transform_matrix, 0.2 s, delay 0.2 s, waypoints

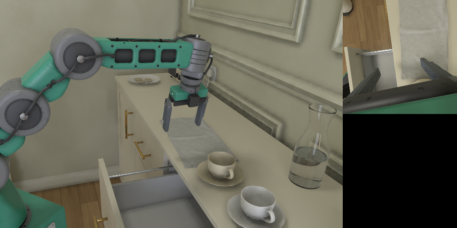R 572 -267 990, 16 18 -97, 77 -64 0, 110. Camera -287 -602 1418, 84 37 -39, 42 -91 4
matrix: 0.621 0.768 0.156 0.572 0.747 -0.641 0.180 -0.267 0.238 0.005 -0.971 0.990; gripper: 0.110

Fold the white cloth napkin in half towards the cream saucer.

matrix: 0.788 0.579 0.210 0.544 0.559 -0.815 0.154 -0.213 0.260 -0.004 -0.966 1.052
